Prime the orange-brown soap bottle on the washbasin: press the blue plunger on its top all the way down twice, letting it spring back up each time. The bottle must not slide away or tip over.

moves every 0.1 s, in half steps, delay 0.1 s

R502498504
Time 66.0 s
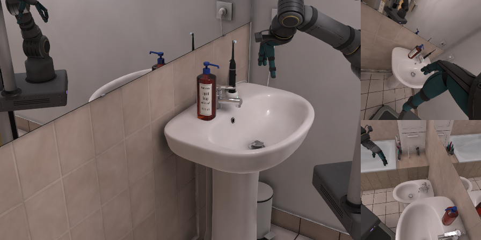C527 R559632581500600500482500598080t513490603i518589604m503589605e629630574

Rt506503501i500503499m500501500
Rt531522501i501508497m500508499
Rt548548489i503520488m500519496
Rt541569472i504526481m500530487
Rt509574461i504523481m500528483
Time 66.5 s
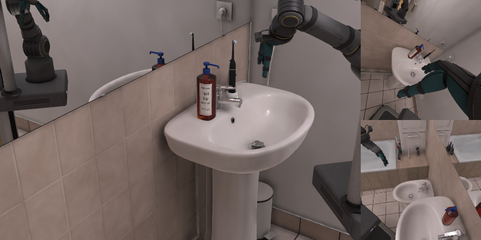C527 R559632581500600500482500598069t554521600i520602598m503604603e629630574

Rt486553469i502514487m500514490
Rt483526486i501504496m500508493
Ri499500500m500503497
Rt497495505i494480515m500482512
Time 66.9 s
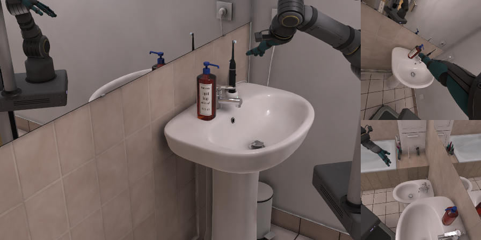C527 R559632581500600500482500598026t553583565i522617585m503625589e629630574

Rt493482510i492452522m500440515
Rt484471509i494435515m501417487
Rt474463499i498449504m502435463
Rt477469495i500473498
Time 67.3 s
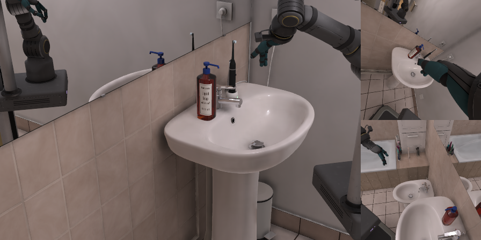C527 R559632581500600500482500598000t538563575i513560608m504551592e629630574

Rt485481494i500495499m501494484
Rt493493497i500497499m500498494
Rt496498497m500500495
R499500516502498501500t498498498
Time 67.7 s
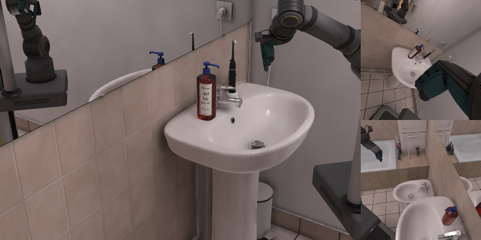C527 R559632581500600500482500598000t520539569i514544606m505536566e629630574

R491502538503496502500
R482506568505492503500t499499499
R476508595508488506500i500501500
R470508615510484507500
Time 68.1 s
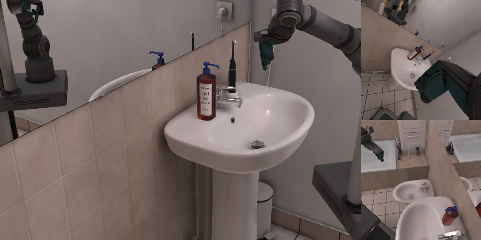C527 R558632585499600501480498598000t518537568i515540604m505537562e630629575

R466510627514480507500
R463512635516480509500i500501501
R463516639516478509500
R462518641515478510500
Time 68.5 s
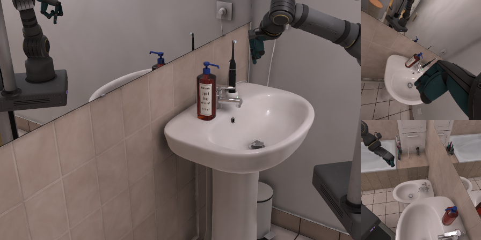C527 R552634604496600508471492595000t518537568i515539604m505537562e634626581

R460522643515478510500
R459524644515480510500
R458526646516480511500
R457530645516478511500
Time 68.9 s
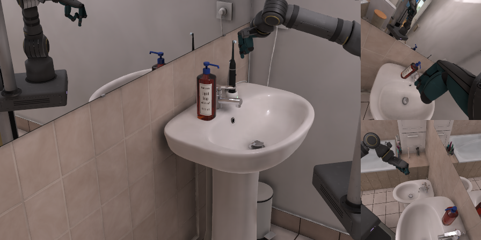C527 R545638628490598515460482590000t518537568i515540604m505537562e635626587

R458532646516478511500
R455536646518478510500
R455540646518478510500
R452544644518478510500
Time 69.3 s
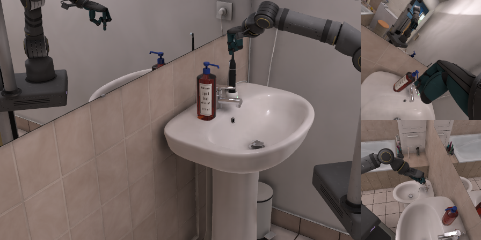C527 R538643651483596522451472583000t518537568i515540604m505537562e630628592

R452546644516478511500
R452548641516478511500
R454548641516478511500
R458546631515478510500
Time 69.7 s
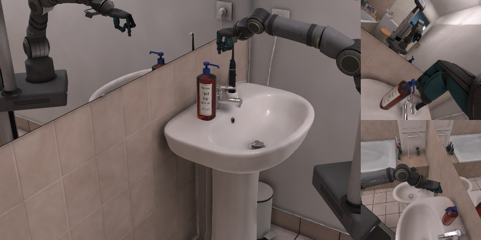C527 R531650670477593527444465575000t518537568i515540604m505537562e624632599

R463544620515480510500
R470538601513484509500
R479532580510488507500
R487522554505492506500
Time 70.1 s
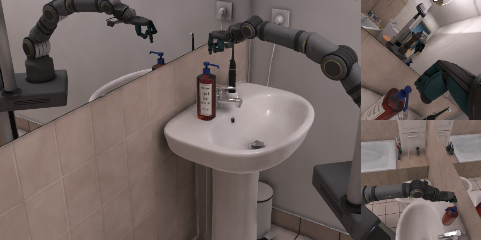C527 R524657689470590531438457565000t518537568i515540604m505537562e618641612

R495512533
R500504514502498504500
R501500506
hold
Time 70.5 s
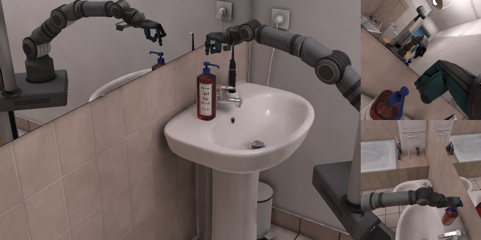C527 R523659696467589532437454562000t518537568i515540604m505537562e616646618

hold
R498510496
R495520494
R495530494
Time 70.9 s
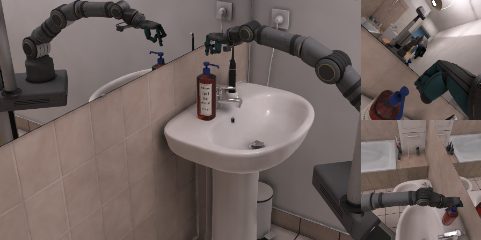C527 R522660696466588533437453562000t518537568i515540604m505537562e616646617

R496534495
R499532497
R499530497
R500524500
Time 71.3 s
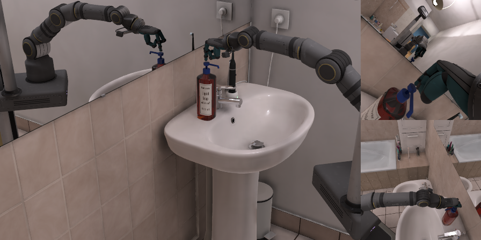C527 R521665695466588533437453562000t518537568i515540604m505537562e616645616

R502522501
R503520502
R502524504
R502524504
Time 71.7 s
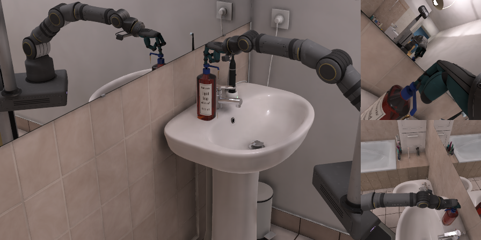C527 R521668695466588533437453562000t518537568i515540605m505537562e616644615

R502524504i499500500
R501522503
R501516506i500499500
R501506506
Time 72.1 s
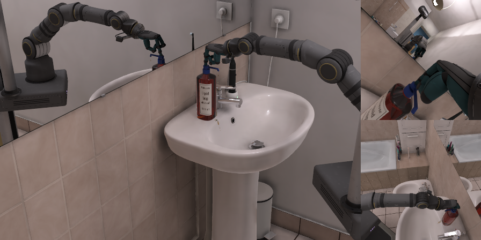C527 R521670694465588533437452561000t518537568i514542605m505537562e616644615

R500492507i500497499
R501480506
R502472504i500498499
R503474502
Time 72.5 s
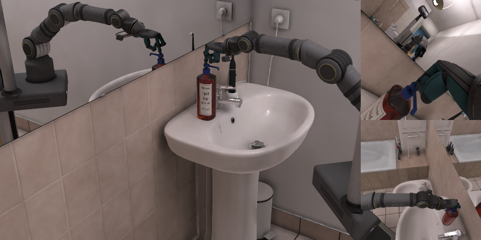C527 R521668695466588533437453562000t518537568i515540604m505537562e616644615

R503480502
R503490502i500499500
R502500501
R502510501i500501500
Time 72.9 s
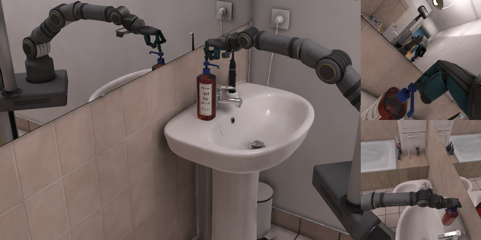C527 R521665695466588533437453562000t518536568i515537603m505537562e616645616

R502518501i500502501
R503520499i499503501
R503520499i499503501
R502520501
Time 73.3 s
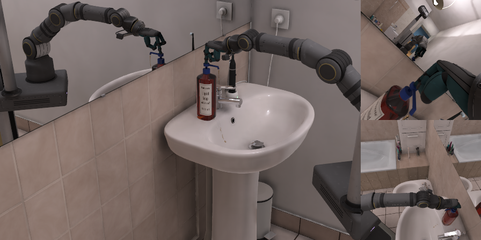C527 R521668695466588533437453562000t518537568i515539604m505537562e616644616

R501522503
R501524503i500502501
R501524503i499503501
R501522503
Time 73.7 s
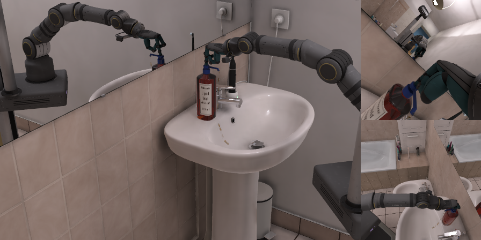C527 R521670695465588533437452562000t518537568i514541605m505537562e616644615

Ri500501500
R501518506i500499500
hold
Ri500499500
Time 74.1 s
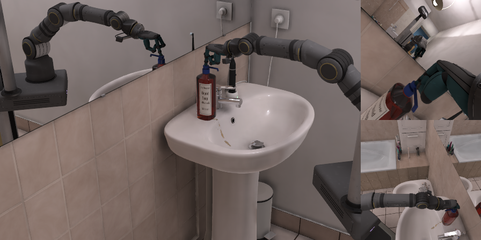C527 R522670694465588533438452561000t518537568i514543605m505537562e616644615

Ri501497499
R501518506498500496500
Ri500497499
Ri500498499
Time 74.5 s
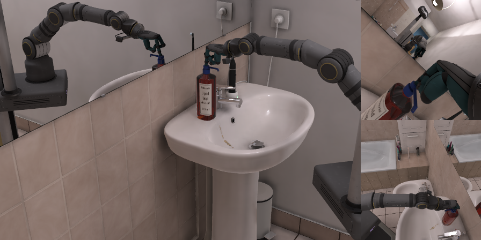C527 R522670695465588533438452561000t518537568i515541605m505537562e616644615

R498516506
R498504506
R499488504
R502470504i500499499
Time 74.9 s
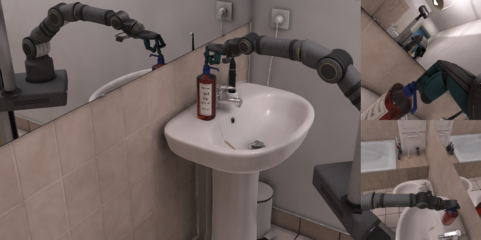C527 R522670695466588533437453562000t518537568i515539604m505537562e616644615

R504452501i500499499
R515436493
R526420479
R544410460
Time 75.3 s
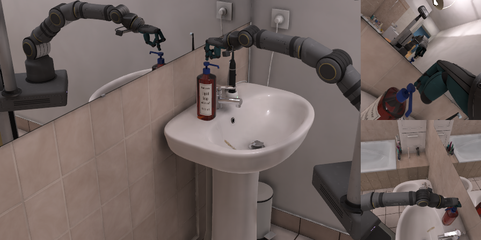C527 R522662694467589532437453562000t518536568i515537603m505537562e616644616

R557408442t500501500
R569416431
R575426430
R569442438
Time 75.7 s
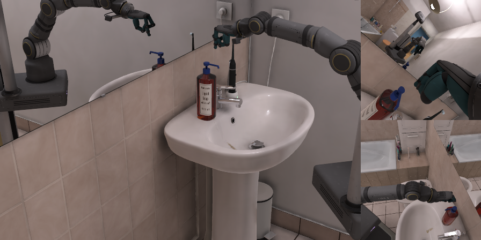C527 R532647684466588533437453562000t518536568i515537603m505537562e627632606

R557460452
R538476470
hold
hold
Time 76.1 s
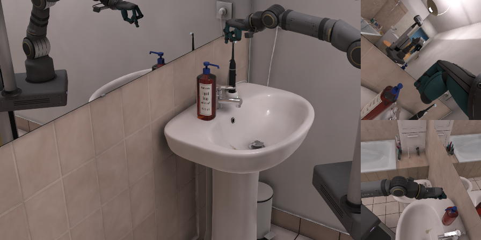C527 R539642678466588533437453562000t518536568i515537603m505537562e634628601

hold
hold
hold
hold
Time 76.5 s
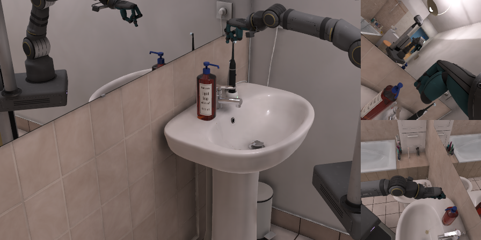C527 R539642677467588533437453562000t518536568i515537603m505537562e634627601

R503498502
hold
hold
hold
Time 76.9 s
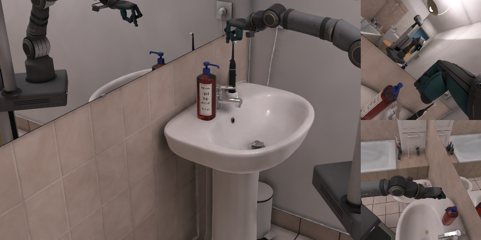C527 R539642678467588533437453562000t518536568i515537603m505537562e634627601

hold
hold
hold
Rt500501501i500502501
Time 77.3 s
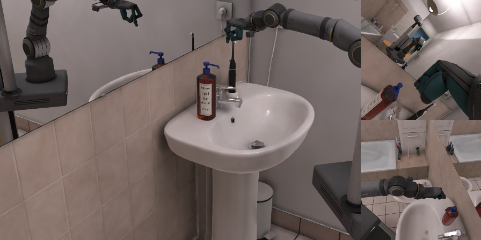C527 R539642678467588533437453562000t518536568i515537603m505537562e634627601

Rt500501510i499513504m500500507
Rt498489529i497530505m499508525
Rt496466535i500540502m498531539
Rt496456524i503536498m499550533
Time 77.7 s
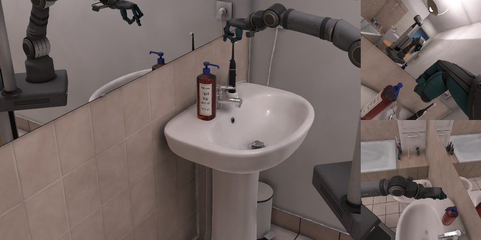C527 R539642678467588533437453562003t517533588i513557608m504539580e634627601

Rt497465508i503524496m499544516
Rt499481499i503512497m500522502
Rt500492498m500509499
hold
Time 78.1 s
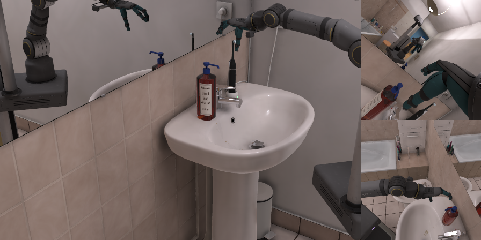C527 R539642678467588533437453562080t513492604i517588605m503586605e634627601

hold
hold
hold
hold
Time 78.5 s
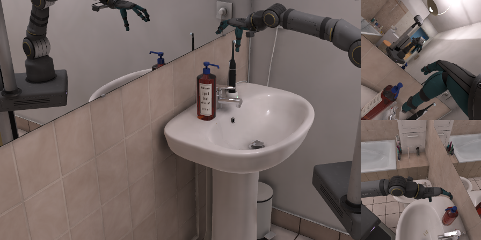C527 R539642678467588533437453562080t513489603i517589604m503589605e634627601

hold
hold
hold
hold
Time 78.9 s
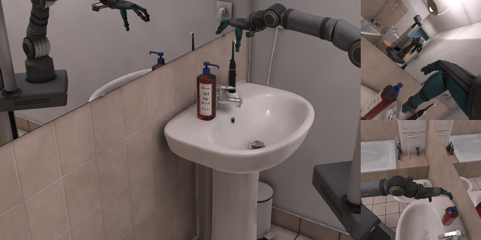C527 R539642678467588533437453562080t513489603i517589604m503589605e634627601

hold
hold
hold
hold
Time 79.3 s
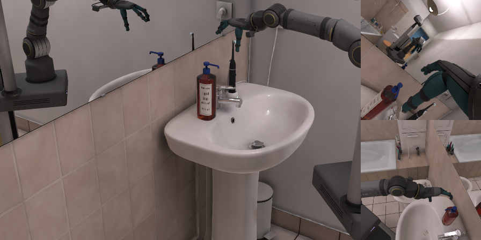C527 R539642678467588533437453562080t513489603i517589604m503589605e634627601

hold
hold
hold
hold
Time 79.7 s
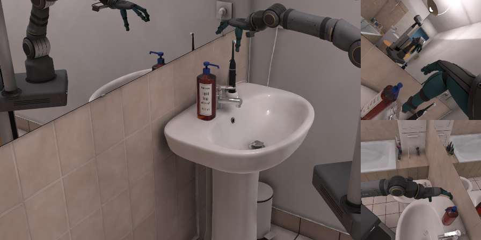C527 R539642678467588533437453562080t513489603i517589604m503589605e634627601

done
